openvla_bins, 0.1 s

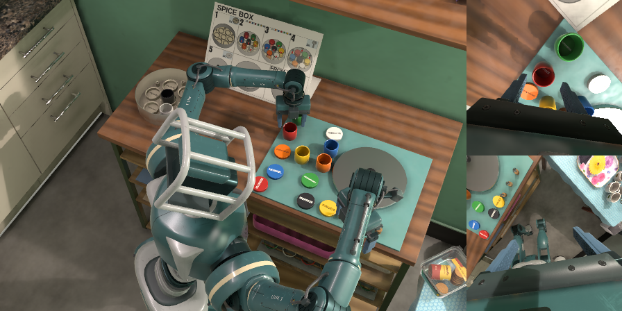R 298 183 1348, 4 58 81, 43 72 -54, 110. L 200 -111 1871, 4 58 81, 100 -2 -3, 68. Base. Camera 2348, -4 -58 -81

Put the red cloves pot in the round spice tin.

128 128 128 128 128 128 255 128 129 129 128 128 128 165 128 128 128
